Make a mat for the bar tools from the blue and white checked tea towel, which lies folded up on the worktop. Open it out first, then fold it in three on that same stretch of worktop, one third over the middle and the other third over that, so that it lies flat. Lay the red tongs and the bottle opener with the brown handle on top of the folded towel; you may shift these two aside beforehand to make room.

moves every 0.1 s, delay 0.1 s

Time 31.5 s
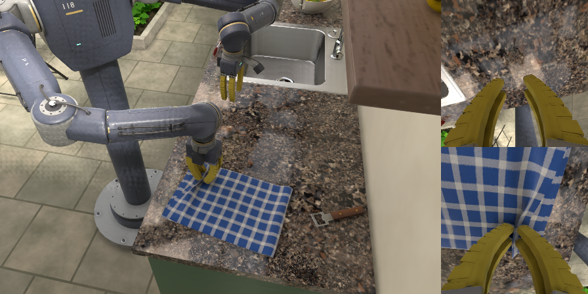C547 R485710413499600500407499538005e401642401 L506688487500600500462500407036e541645564

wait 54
R500500500500500500519
hold
hold
hold
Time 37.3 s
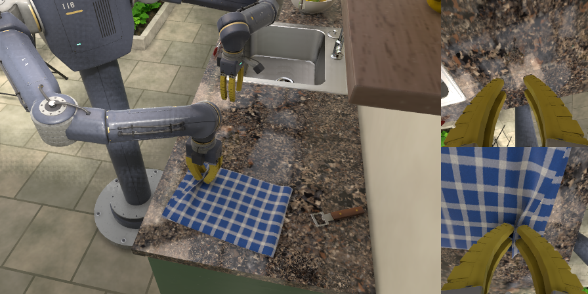C547 R485710413500600500407500538005e400642401 L506688487500600500462500407036e541645564

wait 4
R500500500500500500475
hold
hold
hold
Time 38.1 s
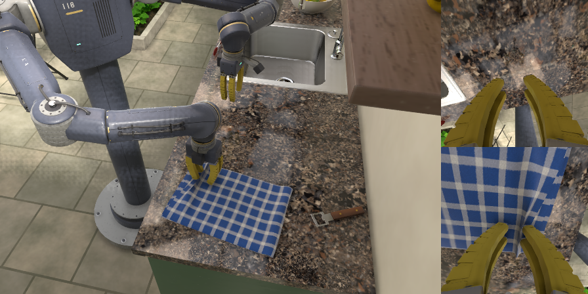C547 R485710413500600500407500538025e400642401 L506688487500600500463500407036e541645564

hold
hold
hold
hold
